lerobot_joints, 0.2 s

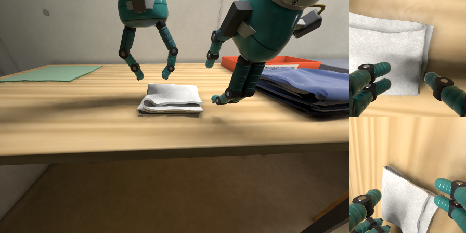R joints 99 61 -79 142 -139 84 93, 455 -84 78, 62 17 -77, -74 -20 -64, 65, tips 0 -42 146, 12 41 146, -12 41 147. L joints 99 45 -61 98 85 -95 -14, 501 52 81, 1 -6 -100, -6 100 -6, 41, tips 0 30 146, 12 -29 147, -12 -28 147. Torso joints 405. Base. Head 0 32. Camera 188 0 154, 85 0 -53, 0 -100 0
{"right_j1.pos": 98.9, "right_j2.pos": 61.1, "right_j3.pos": -79.2, "right_j4.pos": 141.6, "right_j5.pos": -139.2, "right_j6.pos": 83.5, "right_j7.pos": 93.1, "right_grip.pos": 52, "right_thumb_x.pos": 0.0, "right_thumb_y.pos": -41.6, "right_thumb_z.pos": 145.7, "right_index_x.pos": 11.5, "right_index_y.pos": 40.7, "right_index_z.pos": 146.3, "right_middle_x.pos": -11.5, "right_middle_y.pos": 40.8, "right_middle_z.pos": 146.9, "left_j1.pos": 98.5, "left_j2.pos": 44.6, "left_j3.pos": -60.6, "left_j4.pos": 97.7, "left_j5.pos": 85.0, "left_j6.pos": -95.4, "left_j7.pos": -13.6, "left_grip.pos": 33, "left_thumb_x.pos": 0.0, "left_thumb_y.pos": 29.9, "left_thumb_z.pos": 145.9, "left_index_x.pos": 11.5, "left_index_y.pos": -28.7, "left_index_z.pos": 146.6, "left_middle_x.pos": -11.5, "left_middle_y.pos": -28.3, "left_middle_z.pos": 146.8, "t1.pos": 405.1, "forward.pos": 0.0, "left.pos": 0.0, "turn_left.pos": 0.0, "pan.pos": 0.1, "tilt.pos": 32.0}

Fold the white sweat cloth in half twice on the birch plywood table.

{"right_j1.pos": 98.8, "right_j2.pos": 61.3, "right_j3.pos": -79.2, "right_j4.pos": 141.6, "right_j5.pos": -139.3, "right_j6.pos": 83.4, "right_j7.pos": 93.1, "right_grip.pos": 52, "right_thumb_x.pos": 0.0, "right_thumb_y.pos": -42.0, "right_thumb_z.pos": 145.7, "right_index_x.pos": 11.5, "right_index_y.pos": 40.8, "right_index_z.pos": 146.2, "right_middle_x.pos": -11.5, "right_middle_y.pos": 40.4, "right_middle_z.pos": 146.9, "left_j1.pos": 95.9, "left_j2.pos": 48.0, "left_j3.pos": -59.5, "left_j4.pos": 105.3, "left_j5.pos": 85.3, "left_j6.pos": -94.6, "left_j7.pos": -12.1, "left_grip.pos": 33, "left_thumb_x.pos": 0.0, "left_thumb_y.pos": 30.0, "left_thumb_z.pos": 146.3, "left_index_x.pos": 11.5, "left_index_y.pos": -28.4, "left_index_z.pos": 146.3, "left_middle_x.pos": -11.5, "left_middle_y.pos": -28.5, "left_middle_z.pos": 146.4, "t1.pos": 404.9, "forward.pos": 0.1, "left.pos": 0.0, "turn_left.pos": 0.0, "pan.pos": 0.0, "tilt.pos": 32.0}
